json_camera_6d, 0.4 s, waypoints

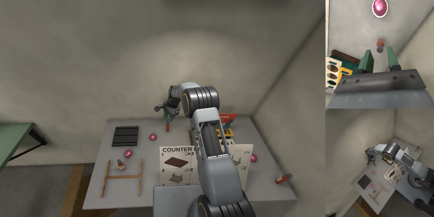R 35 57 896, -19 77 61, -62 -58 53, 36. Base. Camera 1620, 0 -68 -73
{"arm": {"position": [0.035, 0.057, 0.896], "rotation": [-0.759, 0.282, -0.588, -0.623, -0.578, 0.527], "gripper": 0.036}, "base": [0.000, 0.000, 0.000]}

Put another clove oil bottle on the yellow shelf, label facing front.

{"arm": {"position": [0.037, 0.085, 0.926], "rotation": [-0.764, 0.272, -0.585, -0.616, -0.578, 0.536], "gripper": 0.036}, "base": [0.000, 0.000, 0.000]}
